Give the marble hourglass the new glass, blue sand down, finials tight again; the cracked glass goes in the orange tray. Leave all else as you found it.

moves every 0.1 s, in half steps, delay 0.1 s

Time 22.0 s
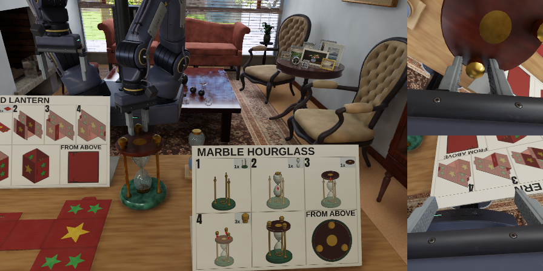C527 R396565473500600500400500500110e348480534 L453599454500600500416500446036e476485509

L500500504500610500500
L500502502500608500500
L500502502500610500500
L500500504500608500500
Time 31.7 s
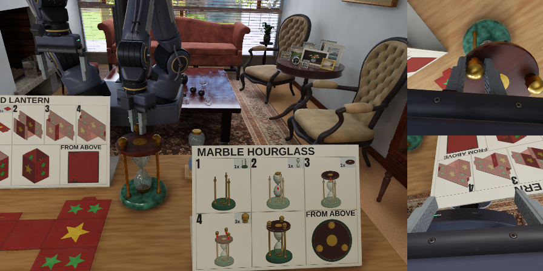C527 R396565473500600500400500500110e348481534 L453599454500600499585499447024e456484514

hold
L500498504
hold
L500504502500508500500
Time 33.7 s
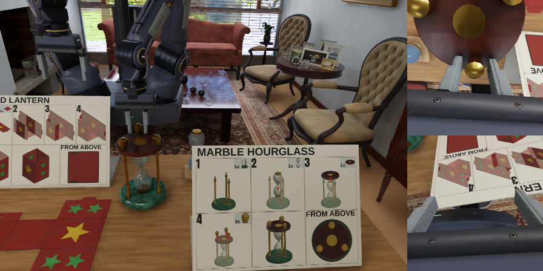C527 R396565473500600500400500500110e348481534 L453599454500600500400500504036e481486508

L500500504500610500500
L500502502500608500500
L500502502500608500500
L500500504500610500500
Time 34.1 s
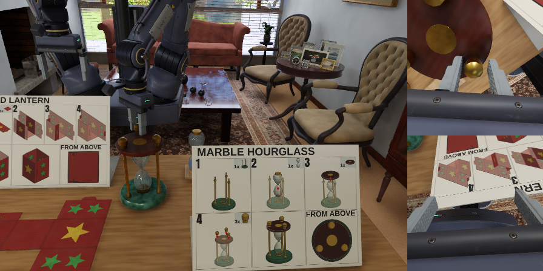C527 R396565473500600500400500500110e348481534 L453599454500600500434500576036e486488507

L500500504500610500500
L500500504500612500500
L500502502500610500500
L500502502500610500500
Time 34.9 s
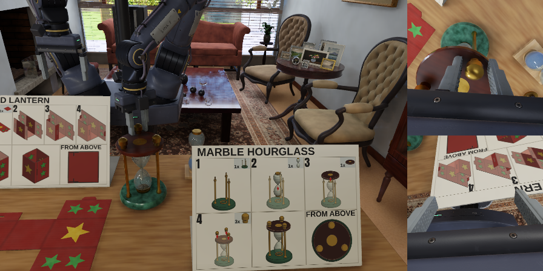C527 R396565473500600500400500500110e348481534 L452599454501600501580499560036e496493504

L500502504500610500500
L500502504498608500500
L500502502498612500500
L500500502500586500500
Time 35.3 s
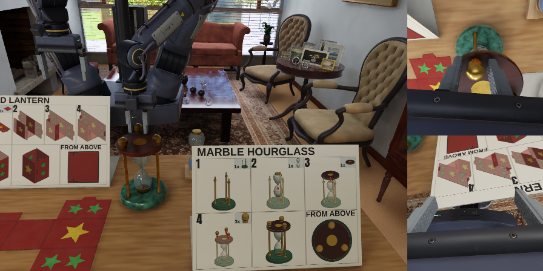C527 R396565473500600500400500500110e348481534 L452599454501600500599499483036e501496502

L498500502500542500500
hold
hold
L500500504500498500464
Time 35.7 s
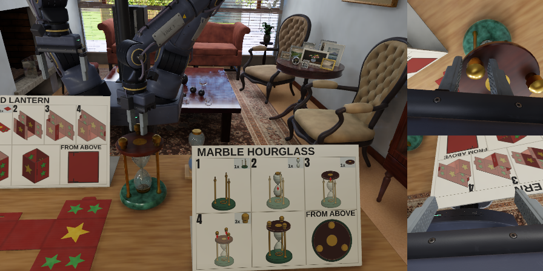C527 R396565473500600500400500500110e348481534 L452599454501600500584499446036e503498501

hold
hold
hold
L498502504
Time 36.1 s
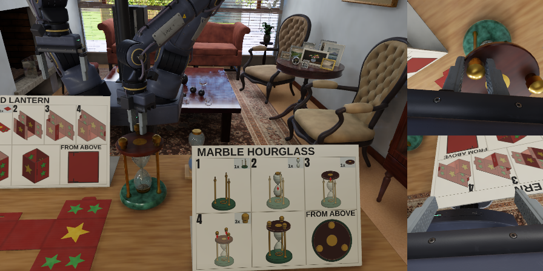C527 R396565473500600500400500500110e348481534 L453599454501600500584499447024e503498501

hold
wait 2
L498500504500486500500
L498498504500468500500
L498498504500450500500
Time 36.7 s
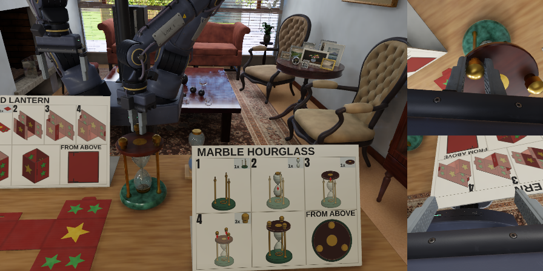C527 R396565473500600500400500500110e348481534 L453599454501600500586499450024e503498501

L498498504500438500500
L498498504500434500500
L498498504500432500500
L498498504500434500500
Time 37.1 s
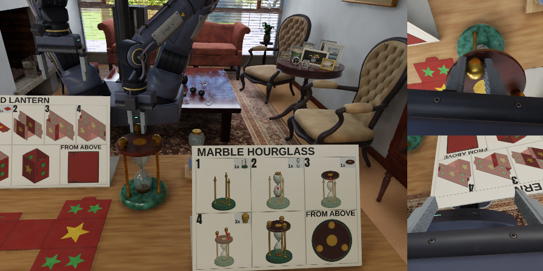C527 R396565473500600500400500500110e348481534 L453599454501600500600499490024e500496502

L500498504500434500500
L500498504500434500500
L500498504500434500500
L500498504500434500500
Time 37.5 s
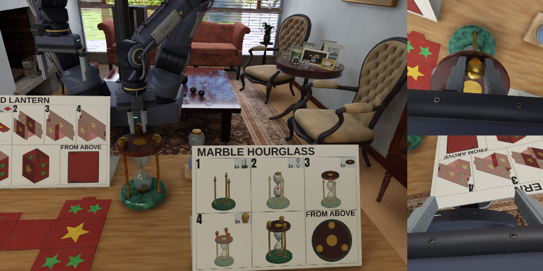C527 R396565473500600500400500500110e348481534 L452599454501600500592499539024e497494503

L502498504500432500500
L502498504500432500500
L502498504500432500500
L502498504500434500500
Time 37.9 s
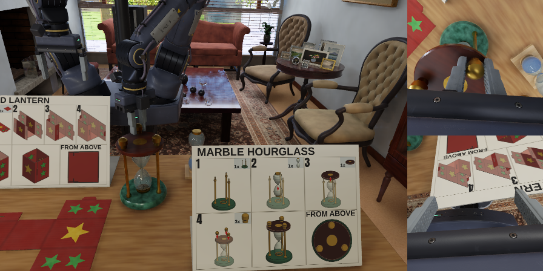C527 R396565473500600500400500500110e348481534 L452599454500600501562499578024e495492504

L500498504500434500500
L500498504500434500500
L500498504500434500500
L500498506500434500500
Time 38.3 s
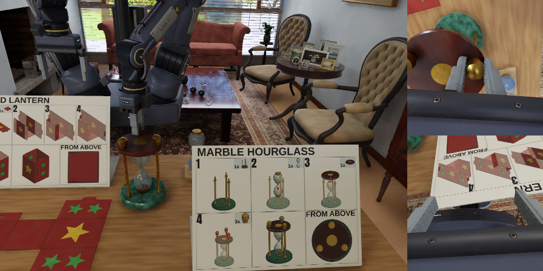C527 R396565473500600500400500500110e348481534 L453599454500600501517499599024e492490505

L502498506500434500500
L502498506500432500500
L502498506500432500500
L502498504500432498500
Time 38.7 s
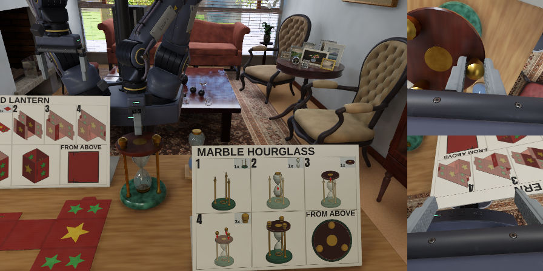C527 R396565473500600500400500500110e348481534 L453599454500600501468499595024e489489506

L500498504500432498500
L500498506500432500500
L500498506500440500500
L500498506500462500500
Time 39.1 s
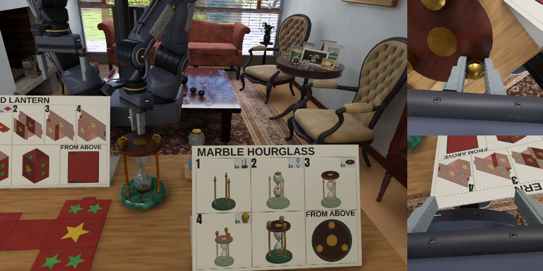C527 R396565473500600500400500500110e348481534 L453599454499600500426499567024e486488507

L500498506500486500500
hold
hold
L500498506500486500500
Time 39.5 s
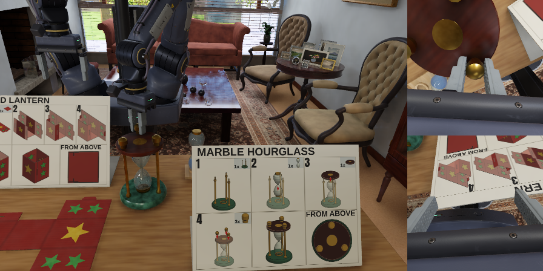C527 R396565473500600500400500500110e348481534 L453599454499600500415499553024e484487508

L500496506500468500500
L500496506500452500500
L500496506500440500500
L498496506500434500500
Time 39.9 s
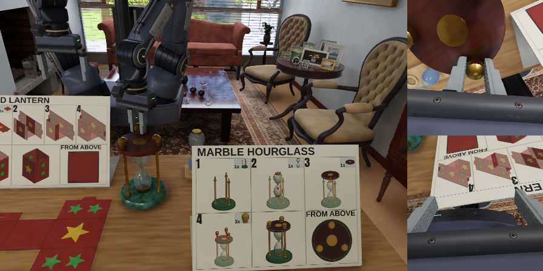C527 R396565473500600500400500500110e348481534 L453599454499600500406499534024e483487508

L498496506500434500500
L498496506500434500500
L498496506500434500500
L498496506500434500500
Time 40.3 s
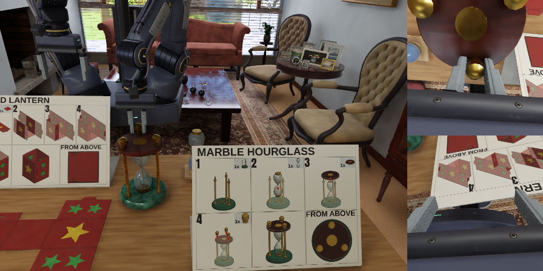C527 R396565473500600500400500500110e348481534 L453599454499600500401499485024e480486509

L498496504500434500500
L496498504500434500500
L496498504500436500500
L496498504500434500500
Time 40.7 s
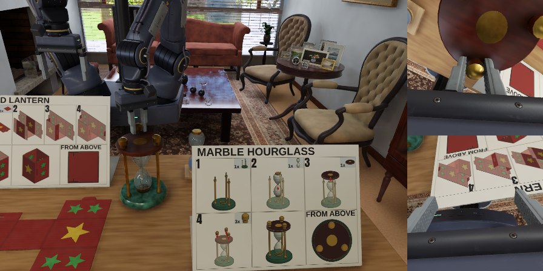C527 R396565473500600500400500500110e348481534 L453599454500600500420499440024e476485510

L498498504500432500500
L498498504500434500500
L498498504500432500500e477510477
L498498502500432500500
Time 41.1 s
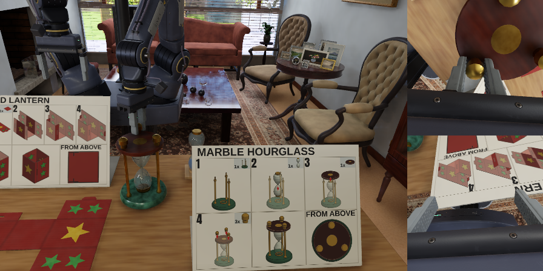C527 R396565473500600500400500500110e348481534 L453599455500600499458499409024e471484511

L498498502500434500500
L498498502500434500500
L498498502500434500500
L498498500500434500500
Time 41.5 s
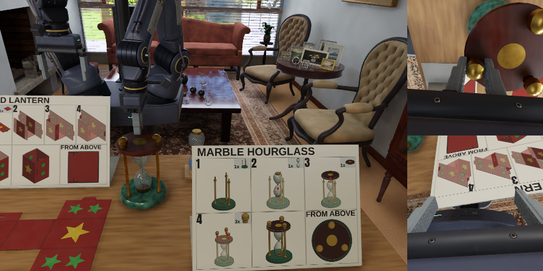C527 R396565473500600500400500500110e348481534 L453599455500600499508499400024e468484512

L498498500500434500500
L498498500500432500500
L500498502500434500500
L502498502500432500500
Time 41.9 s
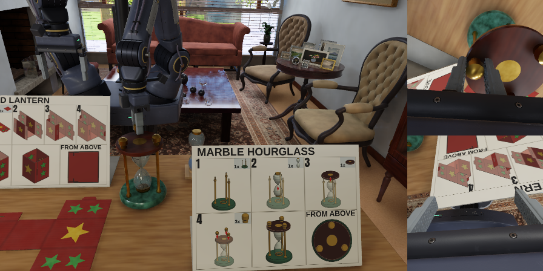C527 R396565473500600500400500500110e348481534 L452599455500600500554500416024e462484513

L502498500500438500500
L502498500500462500500
hold
hold
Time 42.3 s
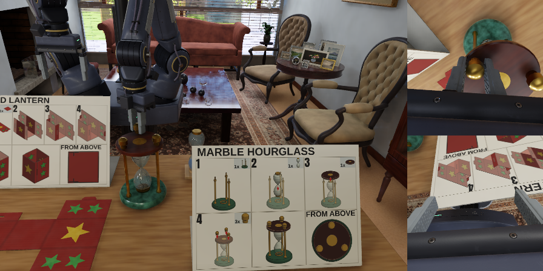C527 R395565473500600500400500500110e348481534 L452598455500600500584500445024e457484514

L502496502
L502494502
L502492500
R502500504 L500490502
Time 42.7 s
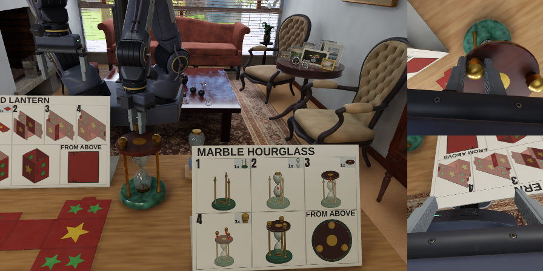C527 R396565473500600500400500500110e348481534 L452598454500600500584500446024e457484514

hold
hold
L500492504498500500500
hold
L500492502498500500515
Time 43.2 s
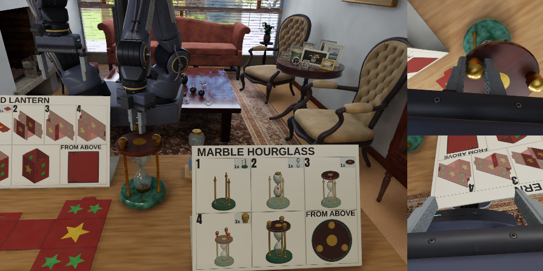C527 R396565473500600500400500500110e348481534 L452598454500600500584500446024e457484514

L500492502498500500512
hold
hold
L502502504500502498500
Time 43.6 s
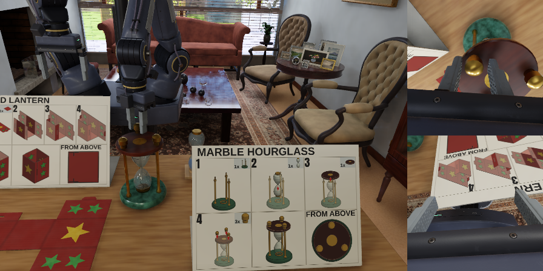C527 R396565473500600500400500500110e348480534 L452598454500600500584500446036e457484515

L500508504500514498500
L498512504500534500500
L500510504500566500500
L502504504500596500500
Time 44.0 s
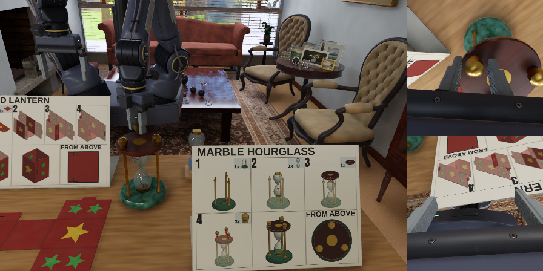C527 R396565473500600500400500500110e348480534 L452598454500600500577499436036e458484514

L502500504500606500500
L502500504500608500500
L500500504500610500500
L500500504500610500500
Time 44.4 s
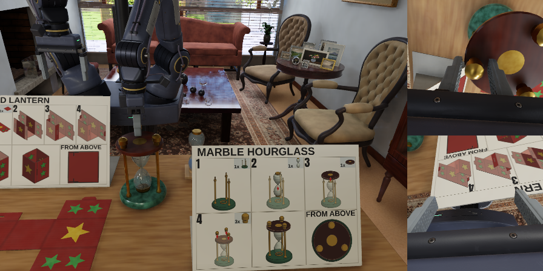C527 R396565473500600500400500500110e348481534 L452599454500600500512500401036e466484512

L500500502500610500500
L502500502500610500500
L500500504500610500500
L500500504500610500500
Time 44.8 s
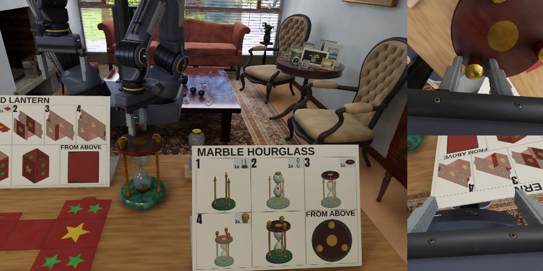C527 R396565473500600500400500500110e348481534 L452599454500600500436500423036e474485510

L500500504500610500500
L500500502500608500500
L500502504500610500500
L500502504500610500500
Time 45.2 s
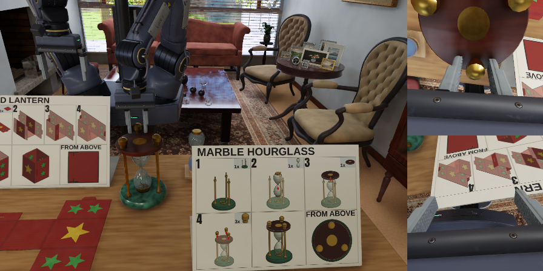C527 R396565473500600500400500500110e348481534 L453599454500600500400500494036e480486508

L500502504500610500500
L500500502500608500500
L500500502500610500500
L500500504500610500500
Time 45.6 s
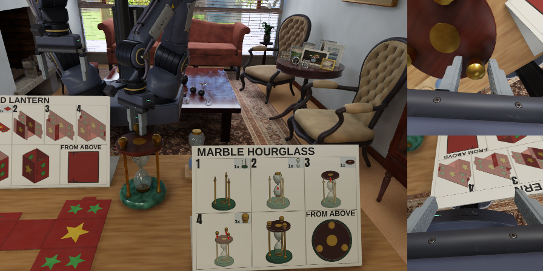C527 R396565473500600500400500500110e348481534 L453599454500600500428499569036e486488507

L500502504500608500500
L500502504500610500500
L500502502500610500500
L500500502500608500500
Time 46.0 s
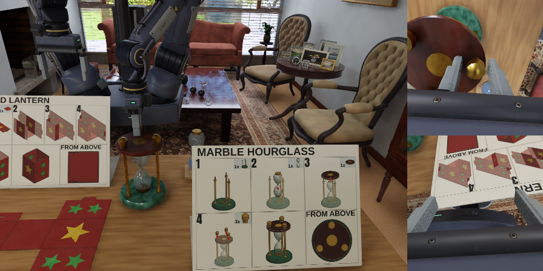C527 R396565473500600500400500500110e348481534 L452599454500600501502499600036e491490505

L498500502498608500500
L500502504498610500500
L500502504500610500500
L500500502500610500500
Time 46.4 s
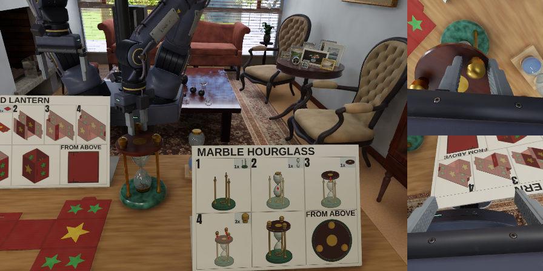C527 R396565473500600500400500500110e348481534 L452599454501600500573499568036e496493504

L500500502500610500500
L500502502500610500500
L500502502500610500500
L500500502500604500500
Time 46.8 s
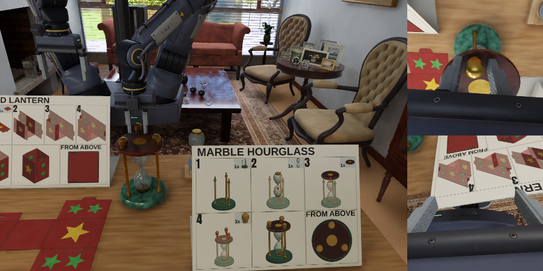C527 R396565473500600500400500500110e348481534 L452599454501600500600499493036e501496502

L500500504500564500500
L500502504500524500500
hold
hold
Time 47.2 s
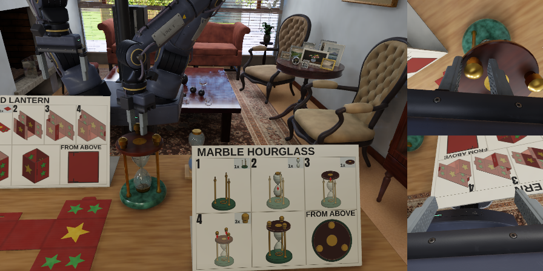C527 R396565473500600500400500500110e348481534 L452599454501600500584499446036e504498501

L500500502500500500464
hold
hold
hold
hold
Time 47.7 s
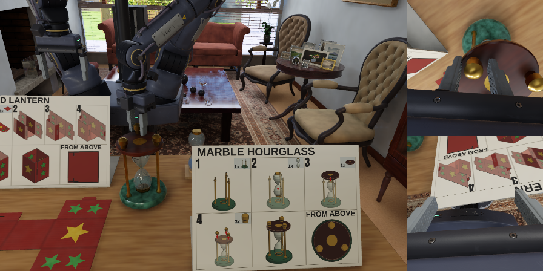C527 R396565473500600500400500500110e348481534 L452599454501600500584499446032e504498500

hold
hold
hold
L502498500500484500500
L502498500500466500500
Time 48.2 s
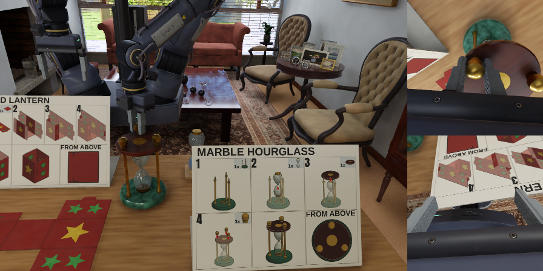C527 R396565473500600500400500500110e348481534 L452599454501600500585499447024e503498500

L500498502498450500500
L500498502498438500500
L500496502500434500500
L500498502500432500500
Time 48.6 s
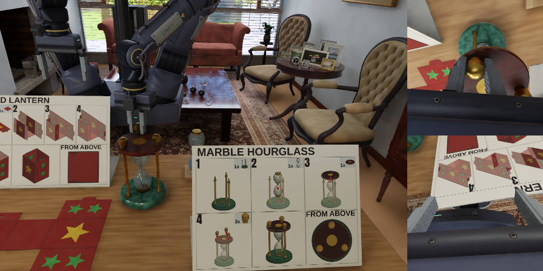C527 R396565473500600500400500500110e348481534 L452599454501600500599499484024e501497501

L500500502498434500500
L500502502498432500500
L500502502500434500500
L500500502500434500500
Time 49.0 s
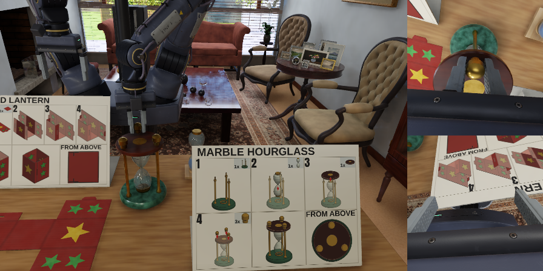C527 R396565473500600500400500500110e348480534 L452599454500600500594500533024e498494503

L500500502500434500500
L500500502498434500500
L500500502498434500500
L500500502500434500500
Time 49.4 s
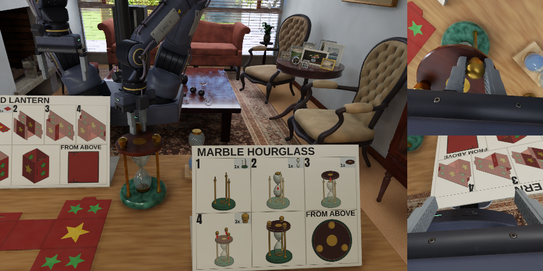C527 R396565473500600500400500500110e348481534 L452599454500600500567500574024e496493504

L500500502500434500500
L500500502500434500500
L500500502500434500500
L500500502500436500500
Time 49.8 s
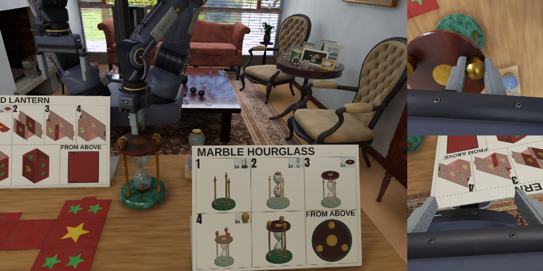C527 R396565473500600500400500500110e348481534 L452599454500600501523499597024e493491505

L500500502498434500500
L500500502498434498500
L500500502500436498500
L500500502500434500500
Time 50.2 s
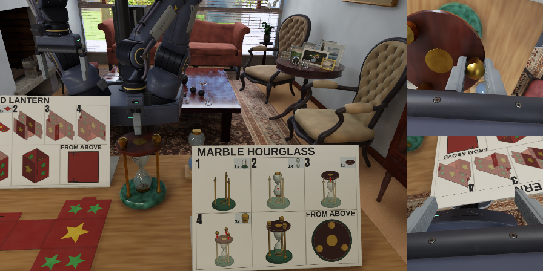C527 R396565473500600500400500500110e348481534 L453599454500600501474500597024e489489506

L500500500500432500500
L500500500498432500500
L500500500498432500500
L500500500498434500500
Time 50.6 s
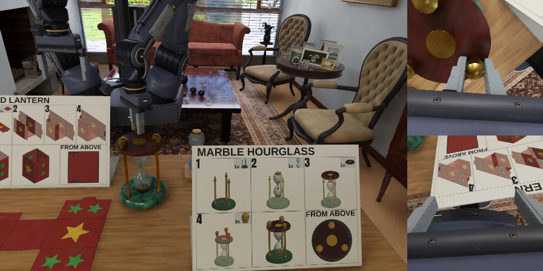C527 R396565473500600500400500500110e348481534 L453599454500600501431499572024e486488507

L500498500500446500500
L500496500500454500500
L500496502498450500500e491510480
L500498502498440500500
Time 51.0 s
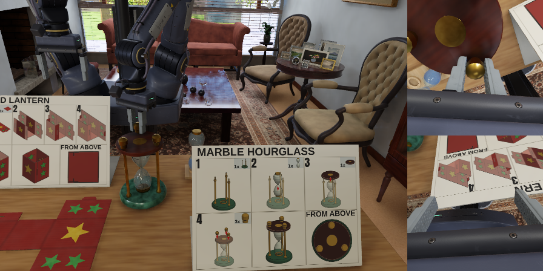C527 R396565473500600500400500500110e348481534 L453598454500600501408499539024e484487508

L500500500498436500500
L498500500500434500500
L498500500500434500500
L500500500498434500500
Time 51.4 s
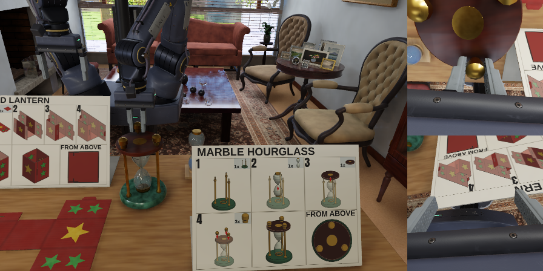C527 R396565473500600500400500500110e348481534 L453598454499600501400499492024e482486508

L500500500498432500500
L500500500498434500500
L500500500498434498500
L500500500498436500500
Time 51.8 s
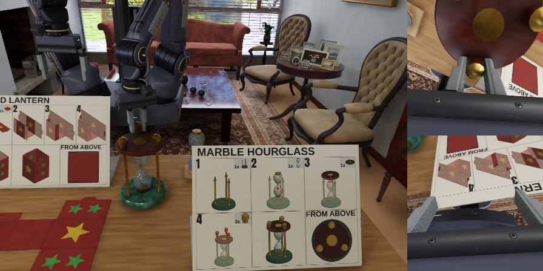C527 R396565473500600500400500500110e348481534 L452598455499600500417500445024e478485510

L500500500498434500500
L500500502500432500500
L500500506500434500500
L500502506500436500500
